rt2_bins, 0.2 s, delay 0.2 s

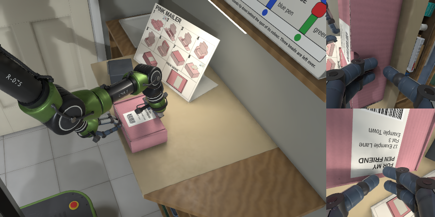R 562 58 92, 11 53 -84, -26 83 49, 5, tips 0 -11 145, 12 12 147, -12 11 147. L 408 81 32, 89 8 -45, -45 -2 -89, 9, tips 0 12 146, 12 -13 147, -12 -15 148. Base. Camera 227 -754 961, 30 64 -70, 91 -41 1

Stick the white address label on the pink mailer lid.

0 125 129 135 128 128 128 250 128 127 128 128 128 128 128 128 128 128 128 128 128 128 128 219 128 128 128 128 129 128 128 129 128 128 128 128
